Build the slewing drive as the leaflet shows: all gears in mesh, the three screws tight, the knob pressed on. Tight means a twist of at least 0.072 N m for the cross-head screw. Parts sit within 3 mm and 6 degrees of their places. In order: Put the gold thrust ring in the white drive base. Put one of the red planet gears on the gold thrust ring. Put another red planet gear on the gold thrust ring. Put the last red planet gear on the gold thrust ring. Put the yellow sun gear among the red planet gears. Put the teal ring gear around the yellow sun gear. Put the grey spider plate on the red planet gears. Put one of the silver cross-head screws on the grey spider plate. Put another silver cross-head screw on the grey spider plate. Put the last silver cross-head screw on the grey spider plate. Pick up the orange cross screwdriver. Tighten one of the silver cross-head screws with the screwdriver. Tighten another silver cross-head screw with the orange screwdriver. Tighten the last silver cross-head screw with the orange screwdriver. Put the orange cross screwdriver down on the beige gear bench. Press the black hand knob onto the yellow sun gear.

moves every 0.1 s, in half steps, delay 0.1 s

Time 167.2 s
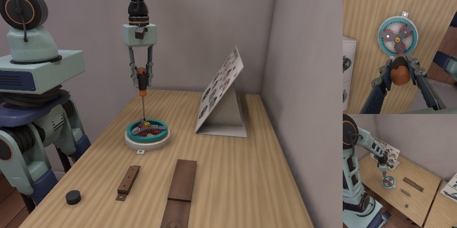C525 R476568456500600501404500471032e425426453

R494510499500610500500
R496510501500608502500
R496510501500602502500
R498510502498570502500
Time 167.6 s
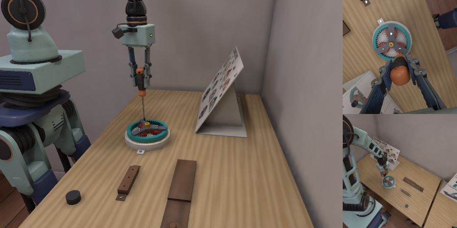C525 R475568455501600501413500549032e423426457

R498510502498534502500e507504517
R496510499500512500500
hold
hold
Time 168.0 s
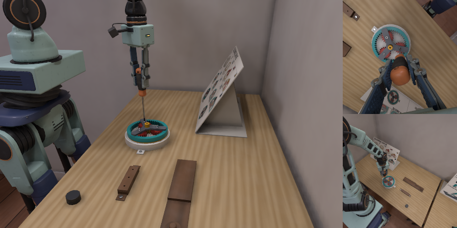C525 R474568455501600501427501568032e423426459

hold
R498510502498540502500
R498510500500582502500
R498508502500596502500
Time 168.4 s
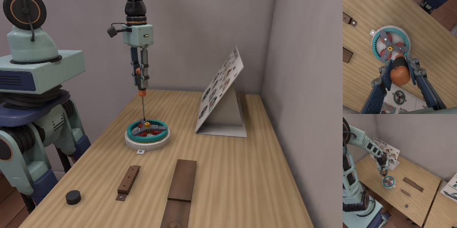C525 R474568455501600500443500582032e423426459

R498508502500596502500e506506531
R499508506498596502500
R499508506498598502500
R500508502500596502500
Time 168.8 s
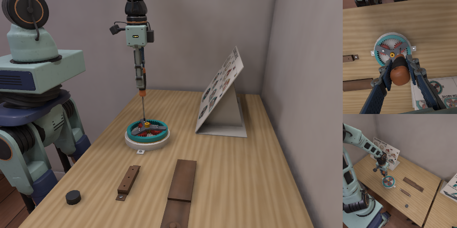C525 R474568456501600499511500599032e423427465

R498508500502598500500
R499508504500598500500
R501508504500598502500
R503508504500598502500e506516542
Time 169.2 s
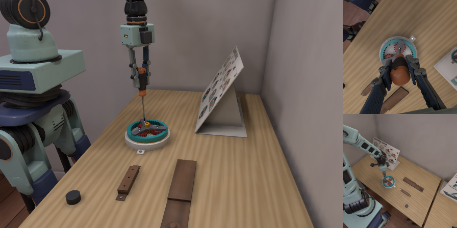C525 R473568457501600499575500567032e422428470

R503508504500592502500
R500508502500562500500
R498508502500530500500
hold
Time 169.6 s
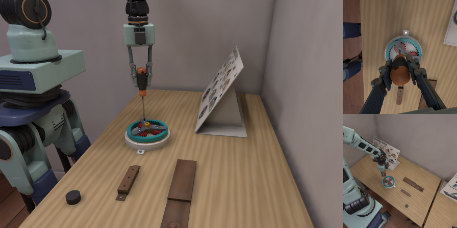C525 R474568457500600499598500518032e422430477

hold
hold
R502508498502542502500
R504508497502586502500
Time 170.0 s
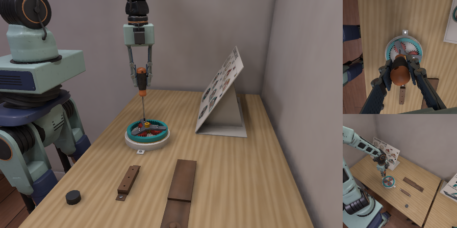C525 R474568457500600499599500511032e422430477

R500508502500600500500e505524552
R500508502498600500500
R500508502498602500500
R504508497500602502500
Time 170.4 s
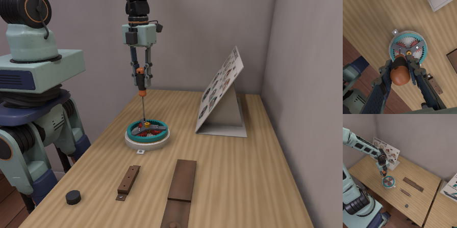C525 R474568458500600500581500441032e422434486

R502508498500602502500
R500508500498602500500
R498508500498602500500
R498508498500596500500e503542550
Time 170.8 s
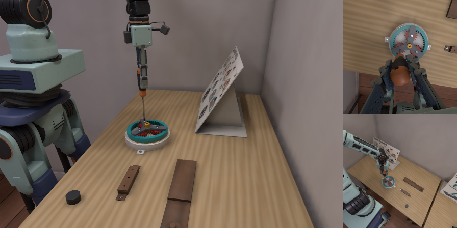C525 R475569458500600500518500402032e423440496

R502508498500566502500
R502508502498532502500
hold
hold
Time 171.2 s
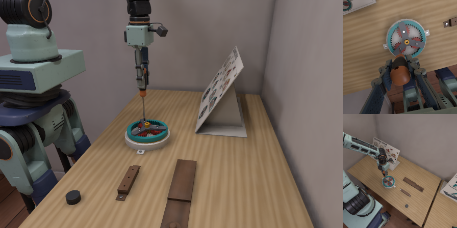C525 R476569457499600500477500403032e423446503

hold
hold
R498504500
R498498500
R498494500
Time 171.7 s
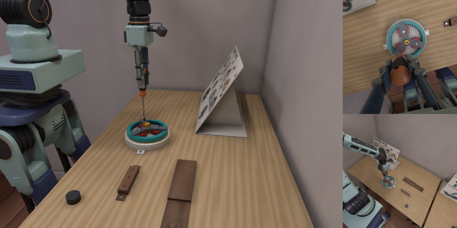C525 R476569457500600500477500403032e423446503

R498492500500494500500
R500494502500454500500
R500498502500412500500
R501500504500396500500
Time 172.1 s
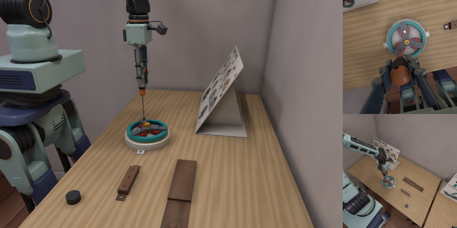C525 R475567458500600500492500400032e421443501

R499500504500392500500
R499498504500390500500
R498498500502392500500
R496498499502392500500
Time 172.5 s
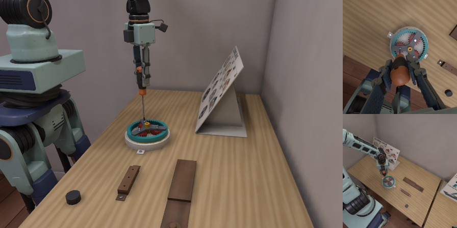C525 R475567458500600499567500426032e421435490

R496500503500392500500
R496500503500390500500e499484460
R496498501500392500500
R496498499500390500500
